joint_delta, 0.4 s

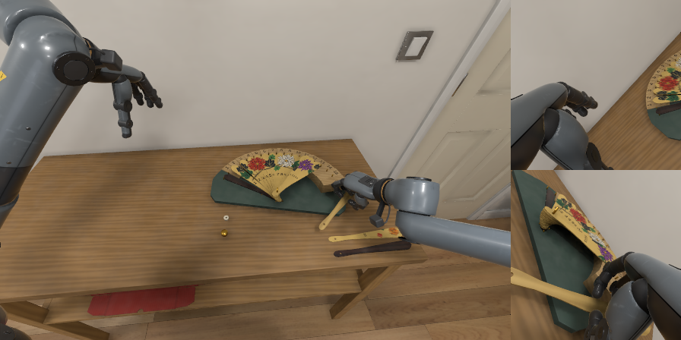R joints 56 79 -88 114 22 -17 54, 578 -198 65, 22 2 -98, 75 64 18, 6, tips 17 30 107, 25 61 108, 6 44 67, -13 41 60. L joints 26 61 7 128 61 -104 37, 515 319 345, 0 0 -100, -100 0 0, 96, tips 17 13 122, 29 -106 123, 6 -107 125, -18 -107 121. Torso joints 671. Base. Head 8 45. Camera 130 12 607, 70 10 -71, 14 -99 0

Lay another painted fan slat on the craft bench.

R441519553535482390622496t501503499i500498499m500500500r500500500 B500500500
